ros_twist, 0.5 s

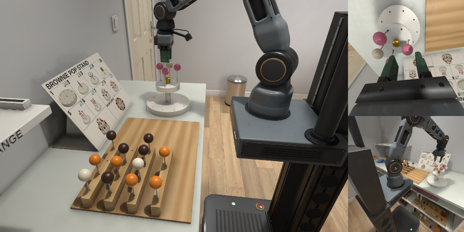R 470 -204 265, 1 0 -100, 1 100 0, 42. Base. Camera 295 760 539, 13 -85 -50, -99 -14 -1

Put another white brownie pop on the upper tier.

twist: {linear: {x: 0.000, y: 0.263, z: -0.061}, angular: {x: 0.00, y: 0.00, z: 0.58}}
gripper: {position: 0.042}
cmd_vel: {linear: {x: 0.000, y: 0.000}, angular: {z: 0.000}}
